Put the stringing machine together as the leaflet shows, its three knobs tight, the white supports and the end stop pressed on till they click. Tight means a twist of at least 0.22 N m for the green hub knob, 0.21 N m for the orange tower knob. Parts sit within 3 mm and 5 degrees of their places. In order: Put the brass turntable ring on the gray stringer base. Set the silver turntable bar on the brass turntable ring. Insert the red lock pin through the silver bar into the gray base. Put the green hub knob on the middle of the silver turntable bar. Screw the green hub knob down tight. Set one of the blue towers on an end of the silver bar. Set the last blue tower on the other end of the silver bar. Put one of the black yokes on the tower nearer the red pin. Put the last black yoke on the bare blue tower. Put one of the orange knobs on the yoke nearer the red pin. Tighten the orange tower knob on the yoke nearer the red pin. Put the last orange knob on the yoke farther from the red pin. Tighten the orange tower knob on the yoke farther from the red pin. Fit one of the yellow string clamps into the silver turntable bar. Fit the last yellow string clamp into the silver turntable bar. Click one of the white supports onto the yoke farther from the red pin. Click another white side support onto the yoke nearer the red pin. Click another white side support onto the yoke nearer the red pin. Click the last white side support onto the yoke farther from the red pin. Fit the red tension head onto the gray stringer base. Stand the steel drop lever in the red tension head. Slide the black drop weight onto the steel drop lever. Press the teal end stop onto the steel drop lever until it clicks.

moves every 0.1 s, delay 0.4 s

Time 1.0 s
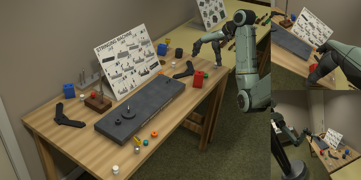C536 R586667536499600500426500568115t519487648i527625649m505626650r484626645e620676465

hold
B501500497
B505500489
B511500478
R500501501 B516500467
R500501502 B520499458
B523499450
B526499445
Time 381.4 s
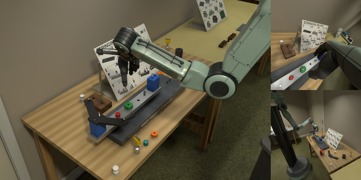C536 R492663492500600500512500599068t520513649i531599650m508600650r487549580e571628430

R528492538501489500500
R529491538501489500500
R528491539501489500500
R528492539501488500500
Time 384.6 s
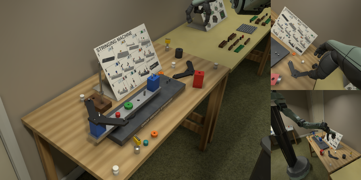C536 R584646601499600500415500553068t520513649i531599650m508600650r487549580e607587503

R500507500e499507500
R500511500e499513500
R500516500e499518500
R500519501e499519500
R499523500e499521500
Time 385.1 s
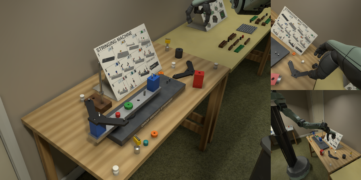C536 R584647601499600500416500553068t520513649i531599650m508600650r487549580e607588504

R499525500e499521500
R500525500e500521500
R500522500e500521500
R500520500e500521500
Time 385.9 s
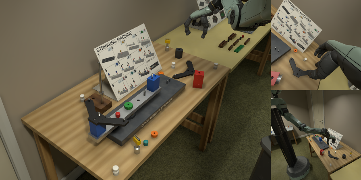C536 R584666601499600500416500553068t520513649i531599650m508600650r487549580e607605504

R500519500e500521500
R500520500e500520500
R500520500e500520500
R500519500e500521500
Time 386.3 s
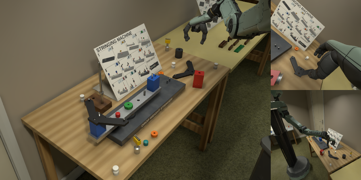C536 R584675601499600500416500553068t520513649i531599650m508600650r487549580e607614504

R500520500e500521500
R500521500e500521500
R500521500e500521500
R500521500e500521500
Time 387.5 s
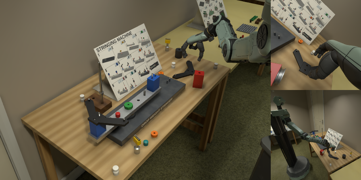C536 R584702601499600500415500553068t520513649i531599650m508600650r487549580e607640504

R500511500e499517500
R500506500e499510500
hold
hold
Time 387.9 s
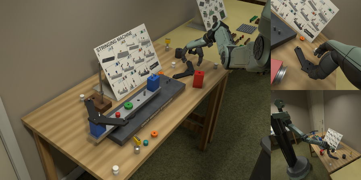C536 R584710601499600500416500553068t520513649i531599650m508600650r487549580e607648504

hold
hold
R500501500t500503500i500498500m500498500
R500503500t500504500m500499500r500500499
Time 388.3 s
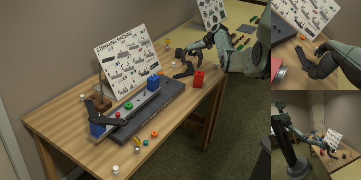C536 R584712601499600500416500553068t520513649i531599650m508600650r487549580e607653503

R500505500t500511500i500495500m500495500r500500497
R501508500t499500500i500499500m500499500r500499500
R501511500t500498500m500499500r500500501
R501513500t500496500
R500513500
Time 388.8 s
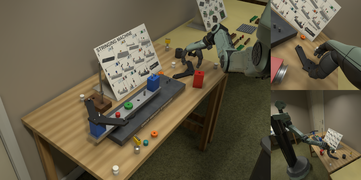C536 R584713601499600500415500553063t520516649i531597650m508598650r487549579e607653503

R500514500500501499500
R500512500
R500508500500500500500
R500505500
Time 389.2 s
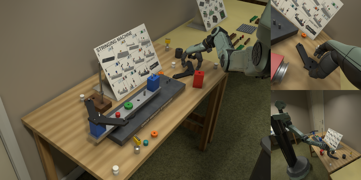C536 R585718601499600500415500553061t519516649i531596650m508597650r487548580e607652504

R500504500
hold
hold
hold
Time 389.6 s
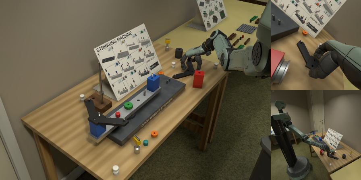C536 R585722601500600499416500554061t519516649i531596650m508597650r487549580e607651505

hold
R499501500
R499502500
hold
R500501500
R500502499
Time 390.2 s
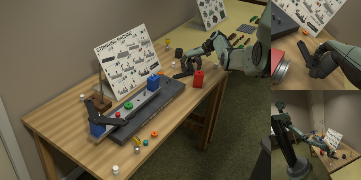C536 R585723601500600500416500554061t519516649i531596650m508597650r487549580e607651505

R500502499
R500502500
hold
R500502500
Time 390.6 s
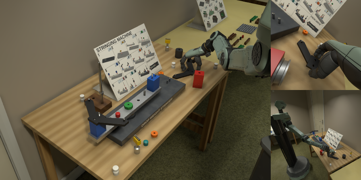C536 R584724601500600499416500554061t519516649i531596650m508597650r487549580e607651505

hold
R500500500
hold
hold
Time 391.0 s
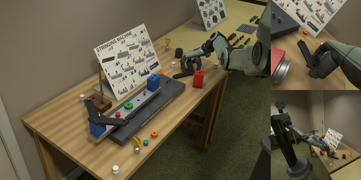C536 R584724601500600500416500554061t519516649i531596650m508596650r487549580e607650505

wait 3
Rt500502500i500498500m500498500
Rt500506500i500495500m500495500
Rt500509500i500491500m500492500
Rt500505500i500494500m500498500
Rt501509499m500497499r500500499
Rt501521495i499492498m500491497r500500496
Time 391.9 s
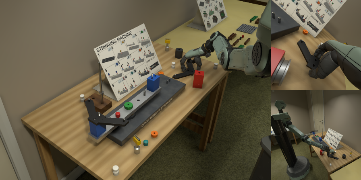C536 R584724601500600500416500554061t519516649i531596650m508596650r487549580e607650505

R500501500t503532492i499486497m500485496
R500501500t502530492i499485497r500500496
R500501500t502532492i498482497m499482496r500500497
Rr500500497
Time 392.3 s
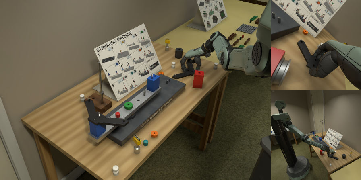C536 R584724601500600500416500554049t520523649i531591650m508591649r487549578e607650505

R500502500m499483495r500501497
R501502500
Rr500501497
hold
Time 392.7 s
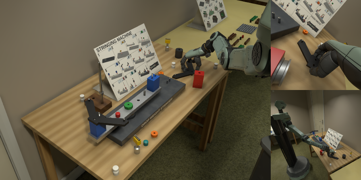C536 R584724601499600500416500554048t520524648i531590650m508590650r487549574e607650505

R501501500r500501497
hold
hold
hold
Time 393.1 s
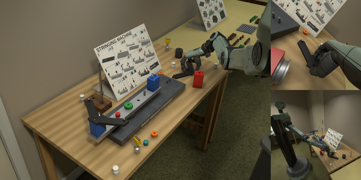C536 R584724601499600500416500554048t520523649i530590650m508590650r487550570e607650505

hold
R500502500
hold
hold
R501501500
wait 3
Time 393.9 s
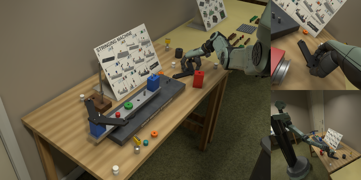C536 R584724601500600500416500554048t520523649i530590650m508590650r487551568e607650505

R500500500
R500497500e500496499
R500491500e500491500
R500485500e500485500
R499480500e500481500
R499476500e500481499
R500472500e500483498
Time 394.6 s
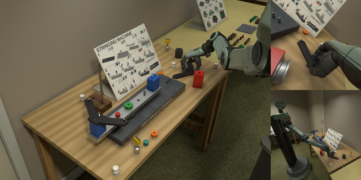C536 R585724601500600499416500554048t520523649i530590650m508590650r487551568e607650505

R500473500e500483498
R500477500e500481499
R500479500e500480500
R500481500e500480500
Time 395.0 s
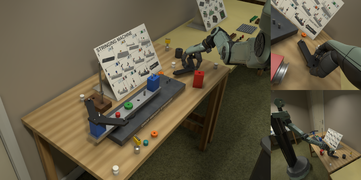C536 R584716601500600499416500554048t520523649i530590650m508590650r487551568e607642505

R500480500e500481500
R500480500e500481499
R500480500e500481500
R500480499e500482499
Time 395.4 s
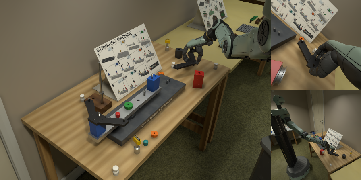C536 R584706601500600499416500554048t520523649i530590650m508590650r487551568e607634505

R500480500e500481499
R500480500e500480500
R500480500e500480500
R500480500e500481500
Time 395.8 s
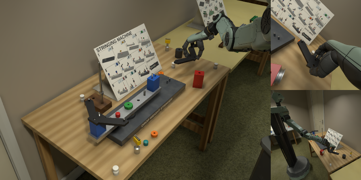C536 R584698601500600499416500554048t520523649i530590650m508590650r487551568e607626505

R500481499e500482499
R500479499e500481499
R500478500e500480500
R500479500e500480500
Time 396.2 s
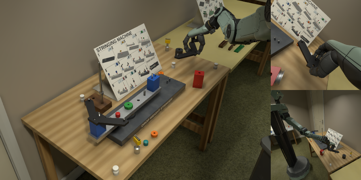C536 R584688601500600499416500554048t520523649i530590650m508590650r487551568e607615505

R500480500e500480500
R500479500e500481500
R500479500e500482499
R500481499e500482499
